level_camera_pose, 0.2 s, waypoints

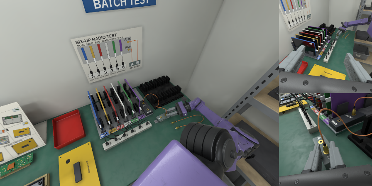R 200 688 444, -92 36 -12, -13 0 99, 22. L -384 348 21, 62 29 73, 72 18 -67, 94. Base. Head -42 47. Camera 1534, 0 73 68, 100 0 0
R550672361408536488487500599022 L404587255562529573572518433094 B500500500 E500500

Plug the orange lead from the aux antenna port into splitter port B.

R550671361408537488487500599022
